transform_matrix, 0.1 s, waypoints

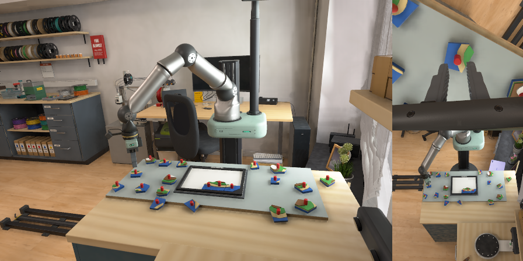R 522 -357 74, 0 0 -100, -86 -51 0, 24. Base. Camera 1441 170 544, -92 -24 -31, -23 97 -6
matrix: 0.513 -0.859 0.001 0.522 -0.859 -0.513 0.002 -0.357 -0.001 -0.002 -1.000 0.074; gripper: 0.024
base: 0.000 0.000 0.000

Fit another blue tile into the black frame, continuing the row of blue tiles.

matrix: 0.512 -0.859 0.003 0.522 -0.859 -0.512 -0.002 -0.357 0.003 -0.002 -1.000 0.064
